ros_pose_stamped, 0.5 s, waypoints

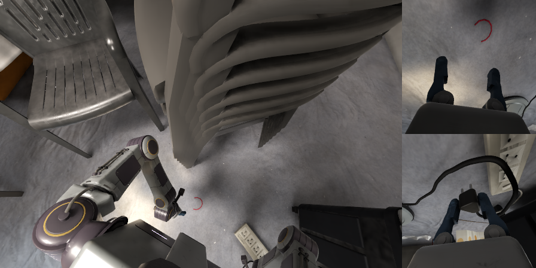R -24 -356 136, -15 -32 -94, 87 -49 3, 30. L 100 99 185, 10 -14 -99, -36 -93 10, 72. Base. Camera 210 25 1025, 32 16 -93, 44 -90 0
right_pose: {position: {x: -0.0243, y: -0.3557, z: 0.1365}, orientation: {x: 0.851, y: 0.495, z: -0.144, w: 0.101}}
right_gripper: {position: 0.0304}
left_pose: {position: {x: 0.1003, y: 0.0994, z: 0.1847}, orientation: {x: 0.980, y: -0.178, z: 0.060, w: 0.062}}
left_gripper: {position: 0.0720}
base: {forward: 0.0000, left: 0.0000, turn_left: 0.000}

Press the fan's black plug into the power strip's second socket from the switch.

right_pose: {position: {x: 0.0254, y: -0.3895, z: 0.1353}, orientation: {x: 0.653, y: 0.737, z: -0.097, w: 0.146}}
right_gripper: {position: 0.0003}
left_pose: {position: {x: 0.1005, y: 0.0992, z: 0.1847}, orientation: {x: 0.980, y: -0.178, z: 0.060, w: 0.062}}
base: {forward: 0.0000, left: 0.0003, turn_left: 0.000}
